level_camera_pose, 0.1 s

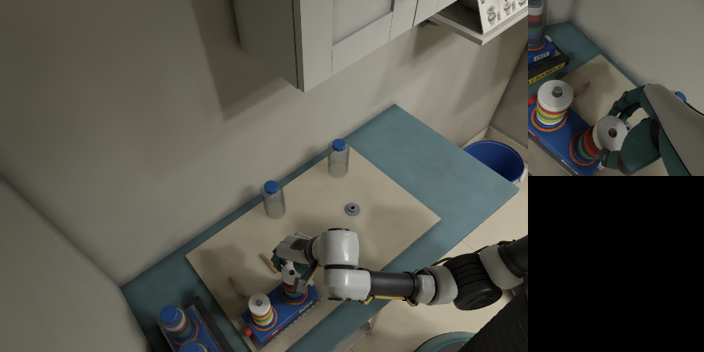R -42 927 401, -7 99 -8, -77 0 64, 43, tips 15 15 124, 24 74 125, 6 73 125, -10 43 56, -22 42 51. Base. Camera 1965, -9 80 60, 99 12 0
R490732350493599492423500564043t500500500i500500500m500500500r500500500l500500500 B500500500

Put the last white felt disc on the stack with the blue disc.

R490736350493599492423500564029t501515498i498493499m501494498l501500500
